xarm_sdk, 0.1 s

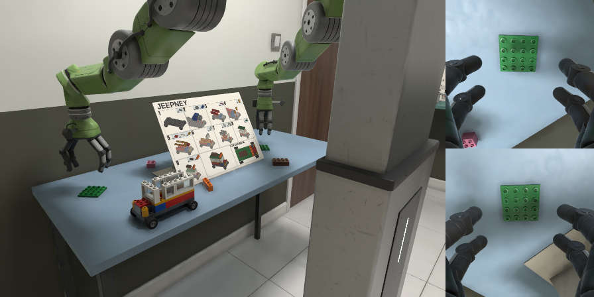R 521 -473 93, 0 0 -100, -73 68 0, 77, tips 19 -47 146, 18 47 147, -18 47 147, -18 -47 147. L 606 274 92, 0 0 -100, 73 68 0, 80, tips 18 48 147, 18 -47 147, -18 -48 147, -18 48 147. Base. Camera -265 538 413, 69 -66 -31, -69 -72 0
right.set_servo_cartesian([521.3, -473.1, 92.6, 179.8, -0.1, -132.8])
right.set_gripper_position(521)
right.move_thumb(18.5, -46.6, 146.4)
right.move_index(18.4, 46.7, 146.5)
right.move_middle(-18.4, 46.8, 146.9)
right.move_ring(-18.4, -46.7, 146.7)
left.set_servo_cartesian([606.4, 273.8, 92.2, 179.9, 0.0, 133.2])
left.set_gripper_position(536)
left.move_thumb(18.0, 48.1, 146.6)
left.move_index(18.4, -47.5, 146.6)
left.move_middle(-18.4, -47.9, 146.8)
left.move_ring(-18.4, 47.7, 146.5)
base.move(0.0, 0.0, 0.0)

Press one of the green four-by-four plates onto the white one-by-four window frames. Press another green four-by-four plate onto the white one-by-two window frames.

right.set_servo_cartesian([521.9, -473.1, 63.4, 179.9, -0.1, -132.8])
right.set_gripper_position(525)
right.move_thumb(18.5, -46.8, 146.4)
right.move_index(18.4, 46.6, 146.5)
right.move_middle(-18.4, 46.5, 146.9)
right.move_ring(-18.4, -46.5, 146.6)
left.set_servo_cartesian([606.4, 273.4, 62.3, 179.9, 0.0, 133.2])
left.move_thumb(18.0, 48.3, 146.6)
left.move_index(18.4, -47.8, 146.6)
left.move_middle(-18.4, -48.3, 146.8)
left.move_ring(-18.4, 47.1, 146.5)
base.move(-0.1, 0.1, 0.0)
